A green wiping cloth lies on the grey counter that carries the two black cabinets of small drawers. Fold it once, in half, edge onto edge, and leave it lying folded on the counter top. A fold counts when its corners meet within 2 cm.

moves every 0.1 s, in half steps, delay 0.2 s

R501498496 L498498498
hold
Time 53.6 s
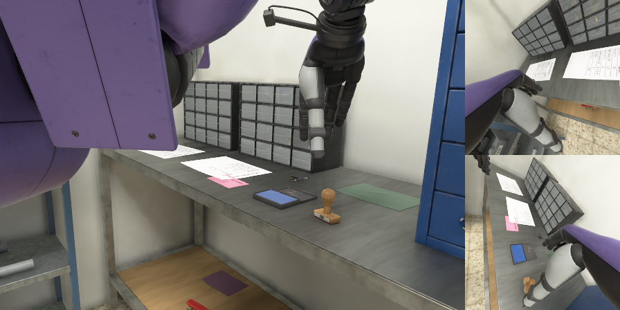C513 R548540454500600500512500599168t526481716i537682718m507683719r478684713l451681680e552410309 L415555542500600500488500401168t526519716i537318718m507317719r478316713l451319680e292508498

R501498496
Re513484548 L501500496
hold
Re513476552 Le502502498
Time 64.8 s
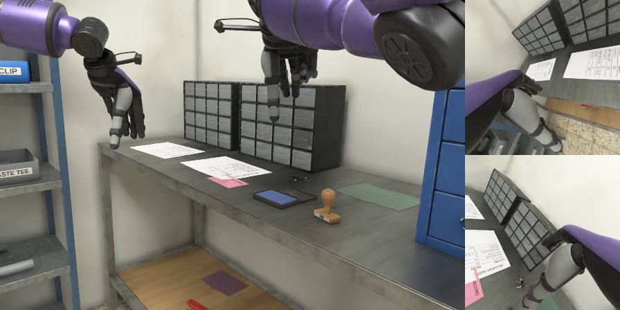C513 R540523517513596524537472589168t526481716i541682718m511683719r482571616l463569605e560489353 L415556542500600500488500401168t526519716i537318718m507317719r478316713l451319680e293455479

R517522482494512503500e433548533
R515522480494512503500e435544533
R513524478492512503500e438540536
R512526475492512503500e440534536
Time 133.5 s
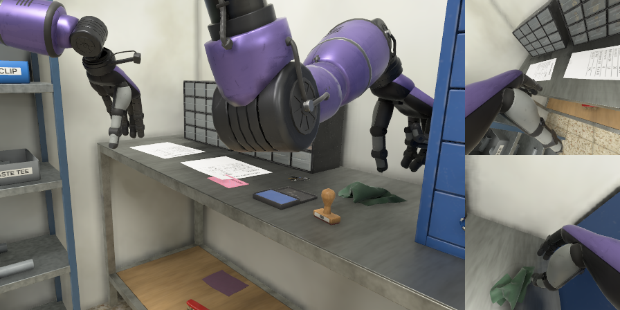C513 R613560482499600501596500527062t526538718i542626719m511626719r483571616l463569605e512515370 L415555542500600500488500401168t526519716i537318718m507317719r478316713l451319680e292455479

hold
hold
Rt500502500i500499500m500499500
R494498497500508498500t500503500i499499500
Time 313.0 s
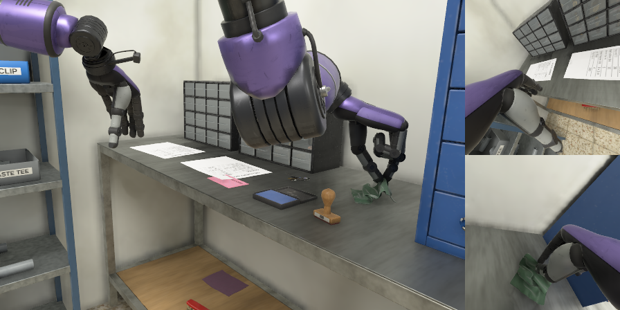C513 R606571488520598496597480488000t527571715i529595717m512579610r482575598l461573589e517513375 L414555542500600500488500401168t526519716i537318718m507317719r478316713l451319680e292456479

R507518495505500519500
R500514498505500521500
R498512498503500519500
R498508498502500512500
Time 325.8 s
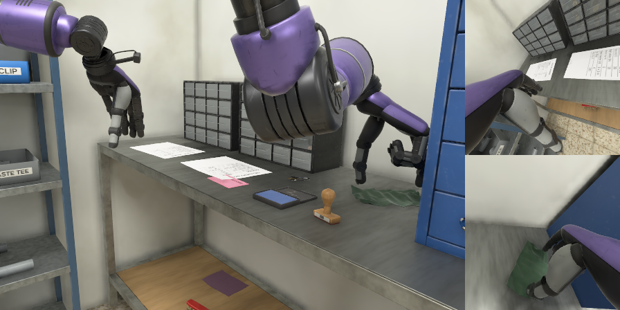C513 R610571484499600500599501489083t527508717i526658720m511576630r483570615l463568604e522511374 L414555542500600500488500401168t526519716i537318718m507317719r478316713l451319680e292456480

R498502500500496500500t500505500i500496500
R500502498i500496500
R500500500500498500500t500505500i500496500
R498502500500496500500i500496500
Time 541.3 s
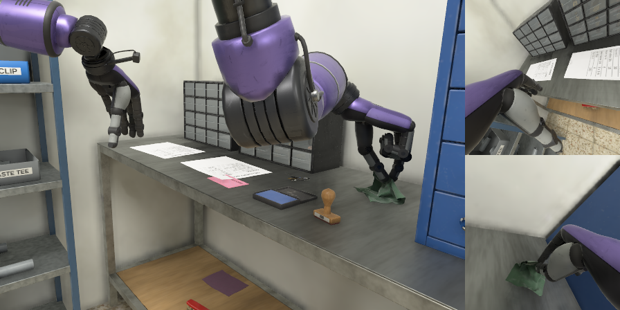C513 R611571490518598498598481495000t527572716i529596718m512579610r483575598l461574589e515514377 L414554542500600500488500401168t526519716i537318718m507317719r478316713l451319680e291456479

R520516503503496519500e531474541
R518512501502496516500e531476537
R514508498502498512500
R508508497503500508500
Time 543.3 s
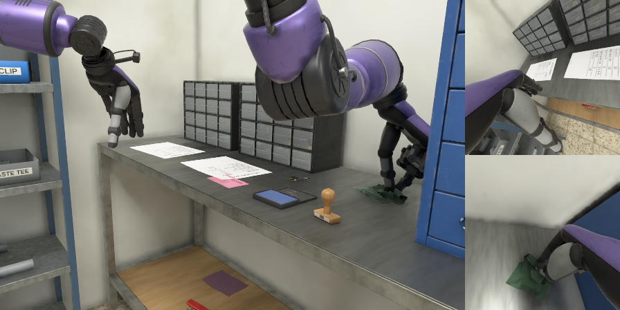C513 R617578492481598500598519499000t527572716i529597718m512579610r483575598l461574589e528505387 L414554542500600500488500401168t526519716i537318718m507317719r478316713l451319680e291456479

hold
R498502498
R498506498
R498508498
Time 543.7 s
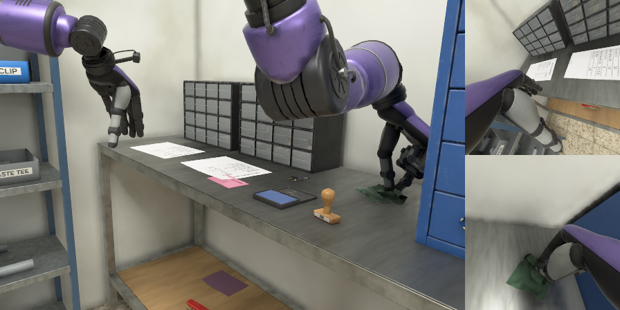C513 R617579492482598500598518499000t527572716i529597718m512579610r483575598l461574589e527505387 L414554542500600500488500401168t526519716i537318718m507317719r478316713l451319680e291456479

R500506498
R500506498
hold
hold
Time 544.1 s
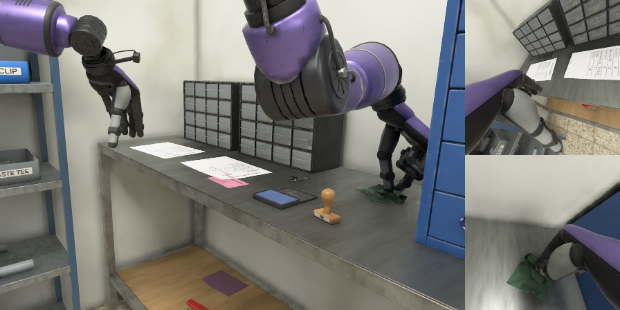C513 R617580492482598500598518499000t527572716i529596718m512579610r483575598l461574589e527505387 L414554542500600500488500401168t526519716i537318718m507317719r478316713l451319680e291456479

R498504498
hold
hold
hold
R499494496
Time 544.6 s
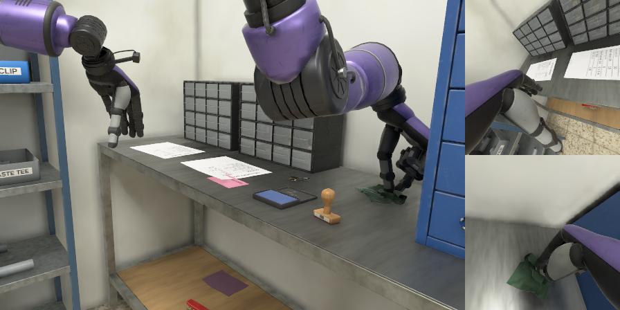C513 R617580492482598500598518499000t527572716i529596718m512579610r483575598l461574589e527506387 L414554542500600500488500401168t526519716i537318718m507317719r478316713l451319680e291456479

R499488496499498504500
R501478496499498506500
R501468496499498506500
R501458496499496508500
R501452494501494510500
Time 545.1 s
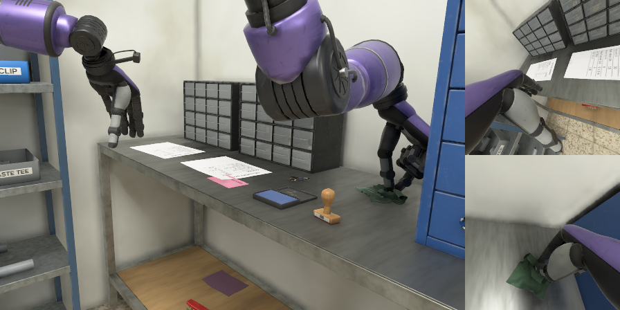C513 R617577492479598500598521500000t527572716i529596718m512579610r483575598l461574589e528505387 L414554542500600500488500401168t526519716i537318718m507317719r478316713l451319680e291456479

R505450493501496510500
R505450491499496510500
R505448491498496512500
R508450489498494512500
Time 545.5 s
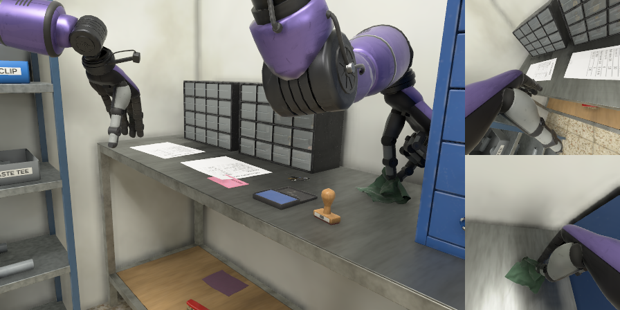C513 R617567491474597500597526503000t527572716i529596718m512579610r483575598l461574589e532503388 L414554542500600500488500401168t526519716i537318718m507317719r478316713l451319680e291456479

R510450489498494512500
R510452487498496512500
R512456490499496510500
R510466489499496508500
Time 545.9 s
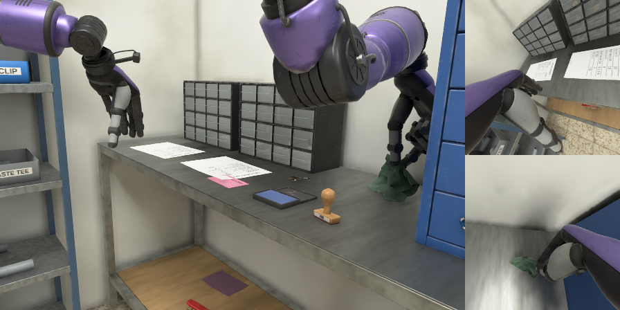C513 R618558489468595498595532506000t527572716i529596718m512579610r483575598l461574589e535500389 L414554542500600500488500401168t526519716i537318718m507317719r478316713l451319680e291456479

R507474491499498506500
R507480493
hold
R500496498
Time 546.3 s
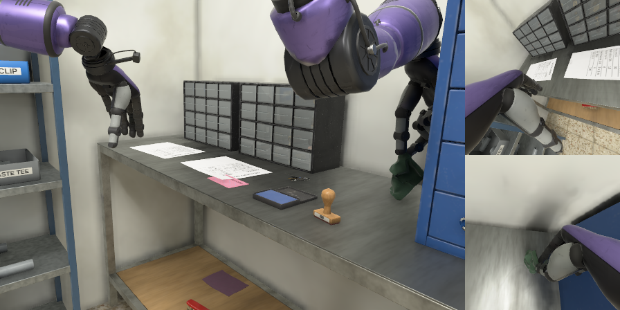C513 R620551487463593496593537508000t527572716i529596718m512579610r483575598l461574589e540497391 L414554542500600500488500401168t526519716i537318718m507317719r478316713l451319680e291456479

hold
hold
hold
hold
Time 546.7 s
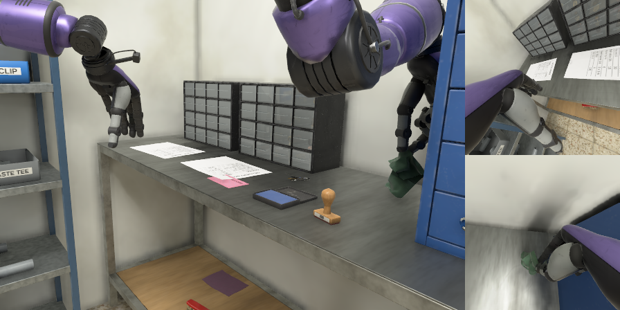C513 R620550487463593496592537508000t527572716i529596718m512579610r483575598l461574589e540496391 L414554542500600500488500401168t526519716i537318718m507317719r478316713l451319680e291456479

hold
hold
hold
R496502497501500496500
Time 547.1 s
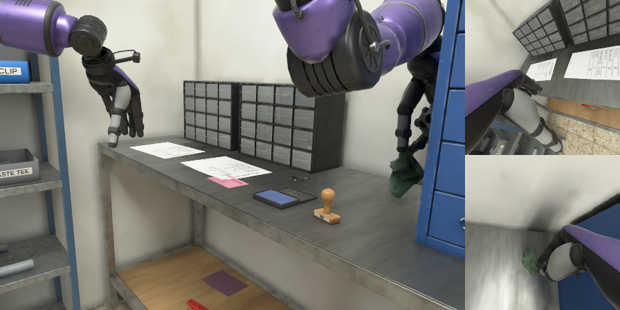C513 R620550487463593496592537508000t527572716i529596718m512579610r483575598l461574589e540496391 L414554542500600500488500401168t526519716i537318718m507317719r478316713l451319680e291456479

R494504497501504490500
R488506498503506482500
R486506498501508476500
R486510498502508474500
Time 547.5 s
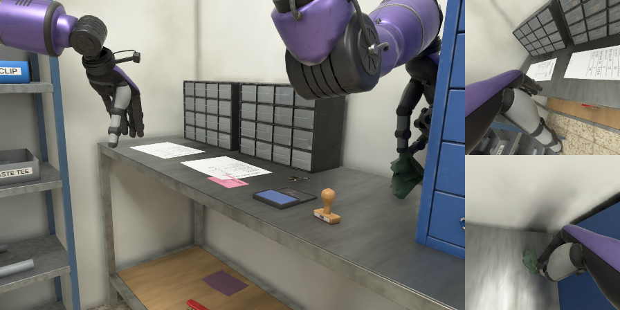C513 R620550487466594497594534507000t527572716i529596718m512579610r483575598l461574589e539498390 L414554542500600500488500401168t526519716i537318718m507317719r478316713l451319680e291456479

R484512500501508476500
R480512499501504480500
R472510500498502484500
R468508499498500486500
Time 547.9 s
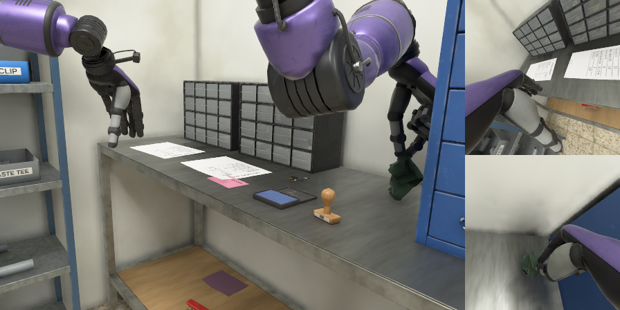C513 R618553488486599500599514501000t527572716i529596718m512579610r483575598l461574589e529506382 L414554542500600500488500401168t526519716i537318718m507317719r478316713l451319680e291456479

R466508499500498488500e483506504
R468508499500500488500e485506504
R470508498500500488500
R468510499499500490500
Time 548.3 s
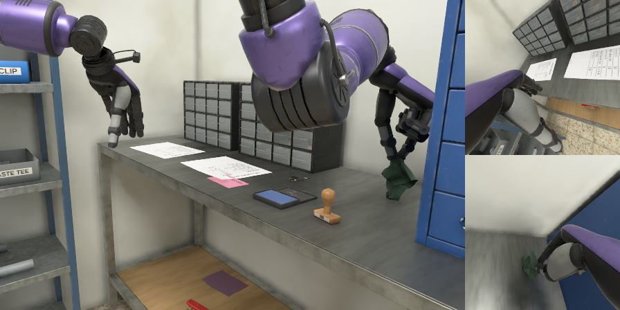C513 R613554488496600500600504501000t527572716i529596718m512579610r483575598l461574589e525509378 L414554542500600500488500401168t526519716i537318718m507317719r478316713l451319680e291456479

R466508499499500490500
R466508499500498488500
R468508498500498486500
R468510498500500488500
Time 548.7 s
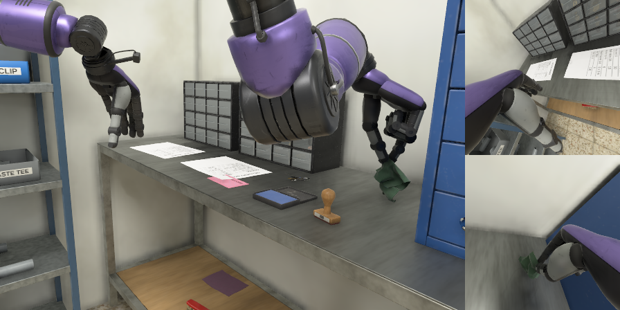C513 R606556488508600500600492500000t527572716i529596718m512579610r483575598l461574589e519513373 L414554542500600500488500401168t526519716i537318718m507317719r478316713l451319680e291456479

R468510498500500488500
R468510499500500488500
R468510498500500488500
R468508498500500488500
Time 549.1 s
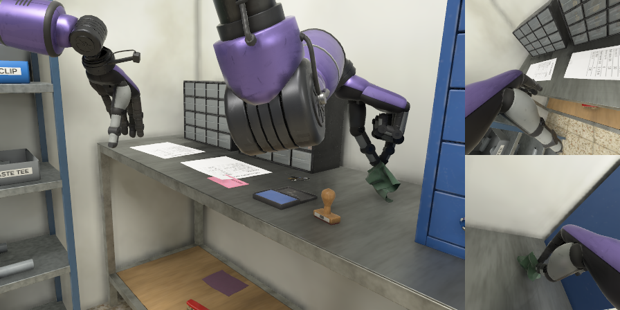C513 R600558488518598500598482501000t527572716i529596718m512579610r483575598l461574589e514516369 L414554542500600500488500401168t526519716i537318718m507317719r478316713l451319680e291456479

R470510498500500488500
R476508499499500490500
R482506499499500492500
R490502499
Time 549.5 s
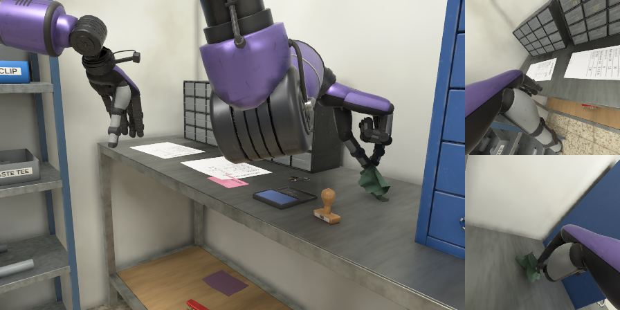C513 R595560488527596500596473501000t527572716i529596718m512579610r483575598l461574589e510517367 L414554542500600500488500401168t526519716i537318718m507317719r478316713l451319680e291456479

hold
hold
hold
hold
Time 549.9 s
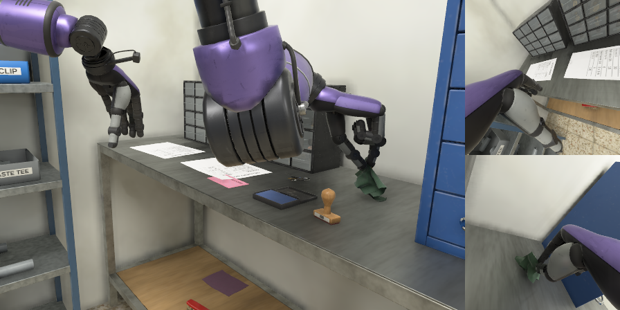C513 R593561488531595500595469501000t527572716i529596718m512579610r483575598l461574589e508518366 L414554542500600500488500401168t526519716i537318718m507317719r478316713l451319680e291456479

hold
hold
hold
R496500499500500498500
R492502503501500494500
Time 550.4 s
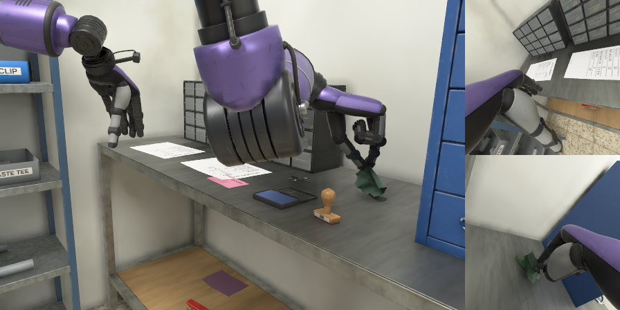C513 R593561488531595500595469501000t527572716i529596718m512579610r483575598l461574589e508518366 L414554542500600500488500401168t526519716i537318718m507317719r478316713l451319680e291456479

R485506508501500490500
R481506509500500486500
R479506509500500486500
R479506509500500486500e496496530
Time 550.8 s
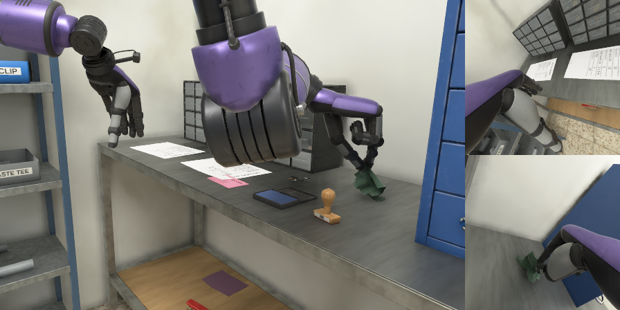C513 R592561490534594500594466501000t527572716i529596718m512579610r483575598l461574589e507518366 L414554542500600500488500401168t526519716i537318718m507317719r478316713l451319680e291456479

R480506511502498486500
R481506509500498488500
R481508509500500488500
R480506511502500488500
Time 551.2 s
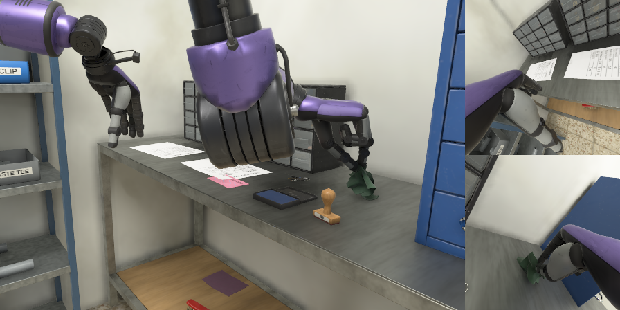C513 R587563493546589500589454501000t527572716i529596718m512579610r483575598l461574589e505519367 L414554542500600500488500401168t526519716i537318718m507317719r478316713l451319680e291456479

R482506510501500490500
R487504506501498494500
hold
hold
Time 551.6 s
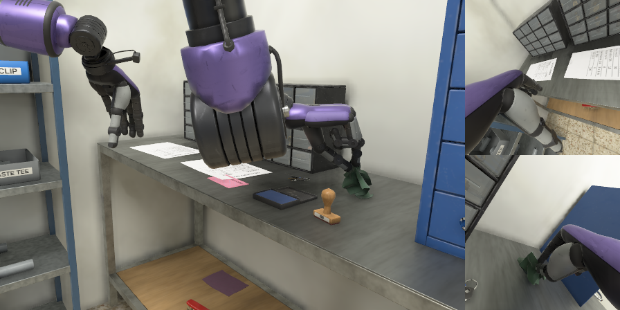C513 R584564495553585500585447500000t527572716i529596718m512579610r483575598l461574589e503519369 L414554542500600500488500401168t526519716i537318718m507317719r478316713l451319680e291456479

hold
hold
R498498498500500500500
hold
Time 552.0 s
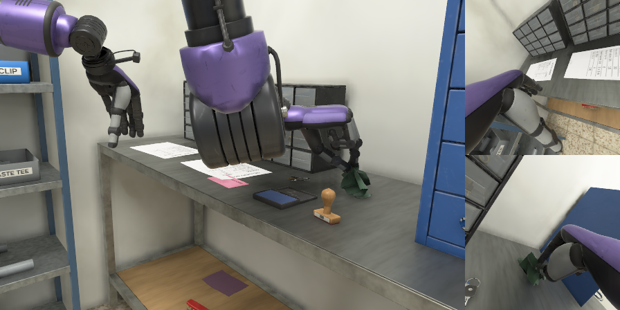C513 R584564495553585501585447501000t527572716i529596718m512579610r483575598l461574589e503519368 L414554542500600500488500401168t526519716i537318718m507317719r478316713l451319680e291456479

hold
hold
R500496498
R498486498498500500500
R496474497494500497500
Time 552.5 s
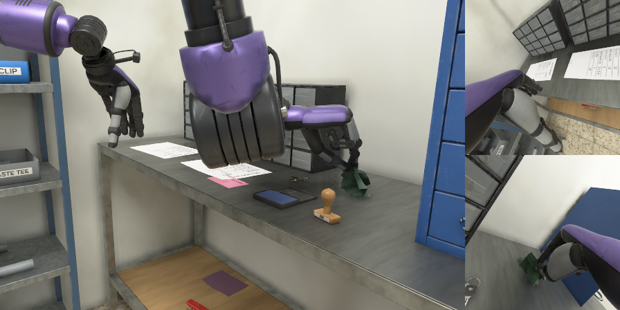C513 R584564495553585501585447501000t527572716i529596718m512579610r483575598l461574589e503519369 L414554542500600500488500401168t526519716i537318718m507317719r478316713l451319680e291456479

R496458499490500497500
R498450500488500496500
R508448497486500498500
R519452495486500498500
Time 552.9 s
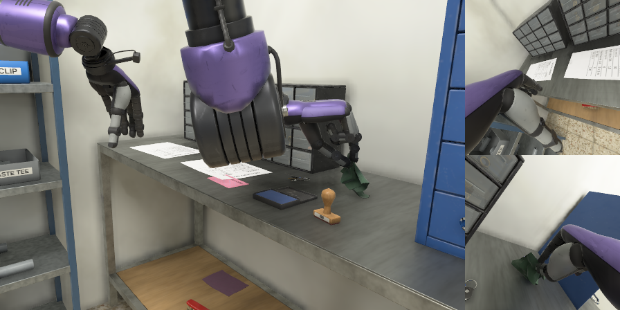C513 R583559495555584498584445503000t527572716i529596718m512579610r483575598l461574589e503519370 L414554542500600500488500401168t526519716i537318718m507317719r478316713l451319680e291456479

R533460493488502496500
R544472490488502496500
R550482489486500496500e535480537
R552488489488498496500e538480534
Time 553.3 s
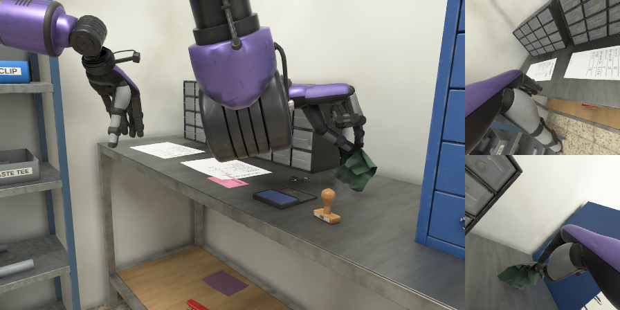C513 R587549494557582490582444509000t527572716i529596718m512579610r483575598l461574589e506517373 L414554542500600500488500401168t526519716i537318718m507317719r478316713l451319680e291456479

R552492489488500496500
R552494489488500496500
R552496489488498496500
R552498489490498497500
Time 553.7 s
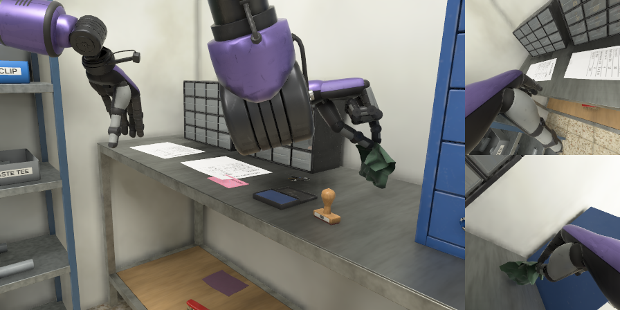C513 R600546492559579480581443515000t527572716i529596718m512579610r483575598l461574589e515514376 L414554542500600500488500401168t526519716i537318718m507317719r478316713l451319680e291456479

R548500489490498497500
R542498490492498497500
R534498491494498497500
R525498493494498497500
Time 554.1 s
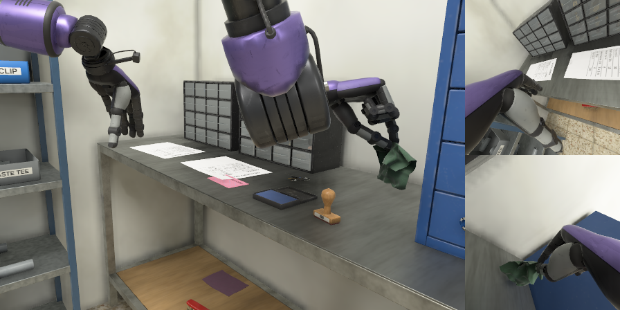C513 R611546490560575473580443520000t527572716i529596718m512579610r483575598l461574589e520512377 L414554542500600500488500401168t526519716i537318718m507317719r478316713l451319680e291456479

R519500495
R515498494498500498500
hold
hold
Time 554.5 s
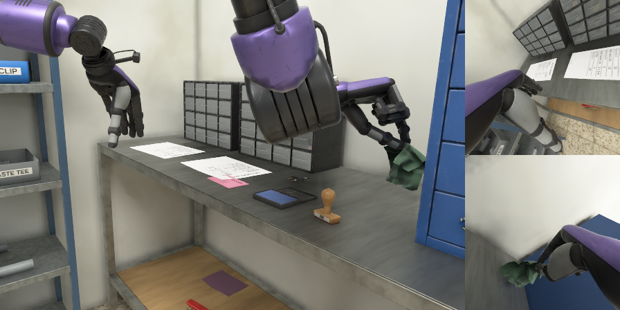C513 R616546489562573471579443523000t527572716i529596718m512579610r483575598l461574589e522511377 L414554542500600500488500401168t526519716i537318718m507317719r478316713l451319680e291456479

hold
hold
hold
hold
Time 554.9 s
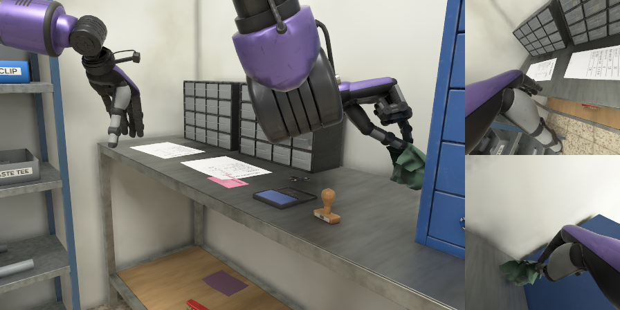C513 R617546488562573471579443523000t527572716i529596718m512579610r483575598l461574589e523511377 L414554542500600500488500401168t526519716i537318718m507317719r478316713l451319680e291456479

hold
hold
hold
hold
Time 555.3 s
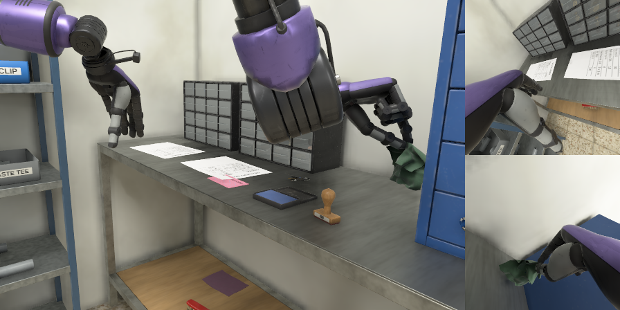C513 R617546489562573471579443523000t527572716i529596718m512579610r483575598l461574589e523511377 L414554542500600500488500401168t526519716i537318718m507317719r478316713l451319680e291456479

hold
hold
hold
hold
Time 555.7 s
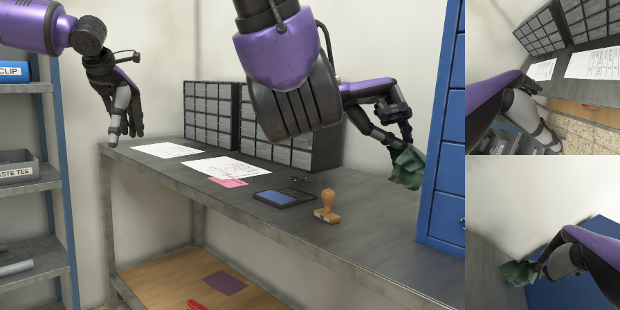C513 R617546489562573471579443523000t527572716i529596718m512579610r483575598l461574589e523511377 L414554542500600500488500401168t526519716i537318718m507317719r478316713l451319680e291456479

hold
hold
hold
hold
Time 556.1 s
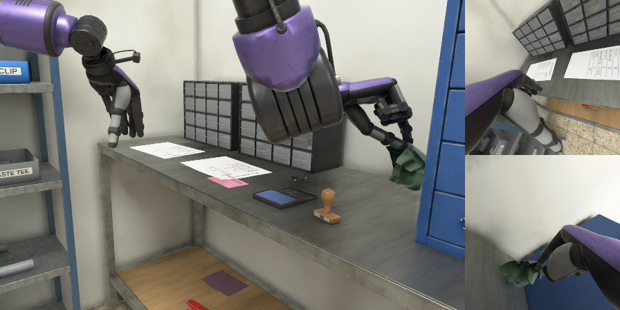C513 R617546489562573471579443523000t527572716i529596718m512579610r483575598l461574589e523511377 L414554542500600500488500401168t526519716i537318718m507317719r478316713l451319680e291456479

hold
hold
hold
hold
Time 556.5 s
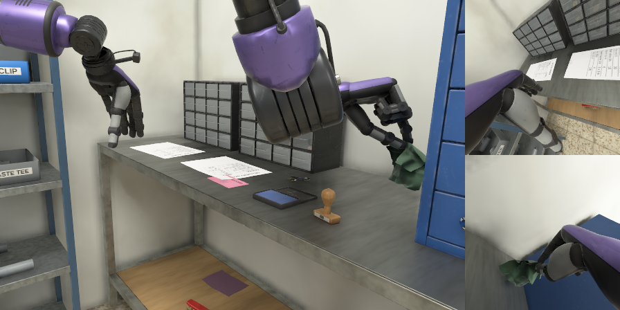C513 R617546489562573471579443523000t527572716i529596718m512579610r483575598l461574589e523511377 L414554542500600500488500401168t526519716i537318718m507317719r478316713l451319680e291456479

hold
hold
hold
hold
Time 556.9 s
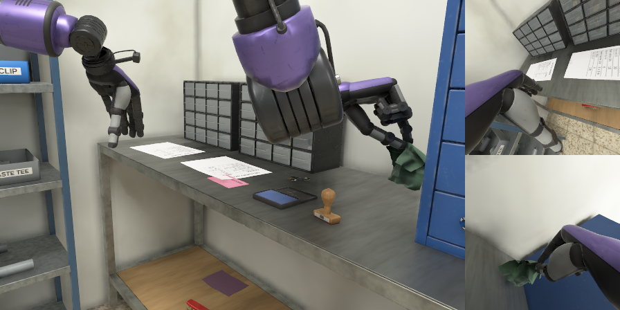C513 R617546489562573471579443523000t527572716i529596718m512579610r483575598l461574589e523511377 L414554542500600500488500401168t526519716i537318718m507317719r478316713l451319680e291456479

hold
hold
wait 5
R494504497
R488512498502500500500
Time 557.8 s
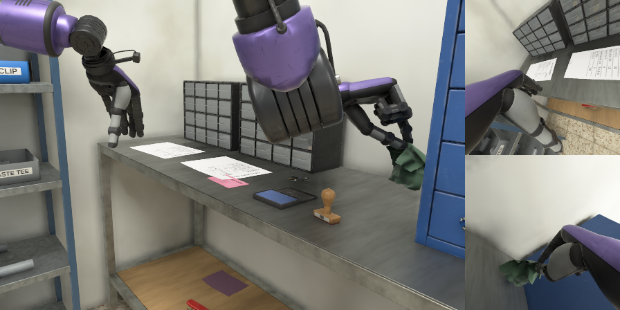C513 R617546489562573471579443523000t527572716i529596718m512579610r483575598l461574589e523511377 L414554542500600500488500401168t526519716i537318718m507317719r478316713l451319680e291456479

R478518499504500501500
R472520500504500499500
R465520501504500499500e484500526
R464518501504500501500
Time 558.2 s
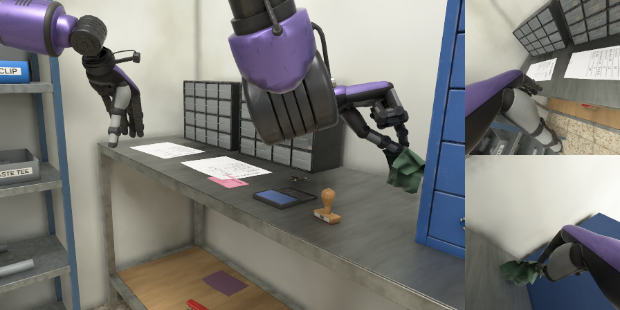C513 R614549489562574472579442522000t527572716i529596718m512579610r483575598l461574589e521511377 L414554542500600500488500401168t526519716i537318718m507317719r478316713l451319680e291456479

R465516501506500501500
R465516503506500501500
R465514503504500501500
R463514505504500501500
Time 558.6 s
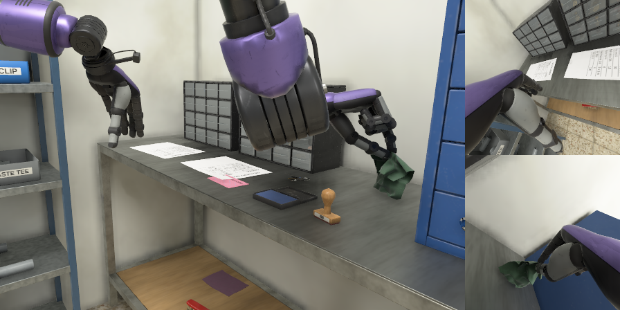C513 R605554490562575476578441519000t527572716i529596718m512579610r483575598l461574589e516514375 L414554542500600500488500401168t526519716i537318718m507317719r478316713l451319680e291456479

R463514505506500501500
R463514503
R465512503504500501500
R463514503506500501500
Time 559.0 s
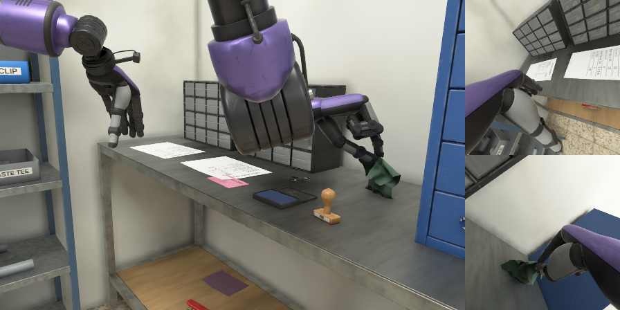C513 R598556492562575478578440518000t527572716i529596718m512579610r483575598l461574589e513515375 L414554542500600500488500401168t526519716i537318718m507317719r478316713l451319680e291456479

R463514503506500501500
R463512503504500501500
R463512505504500501500
R465512505504500501500
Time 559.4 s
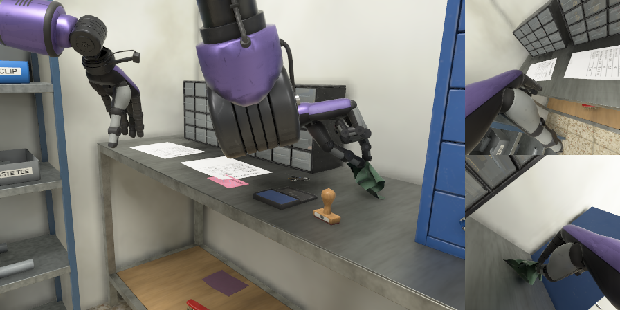C513 R590560493562576482578440515000t527572716i529596718m512579610r483575598l461574589e507517375 L414554542500600500488500401168t526519716i537318718m507317719r478316713l451319680e291456479

R471510504504500501500
R480506501
R490502499
hold
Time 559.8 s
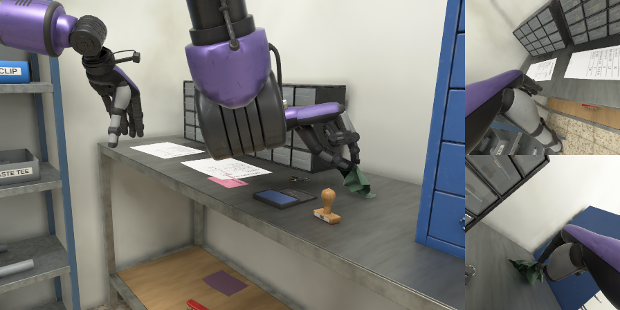C513 R584562495562577484578439514000t527572716i529596718m512579610r483575598l461574589e504518376 L414554542500600500488500401168t526519716i537318718m507317719r478316713l451319680e291456479

R500498498
hold
R498498498502500502500
R500498500501500508500
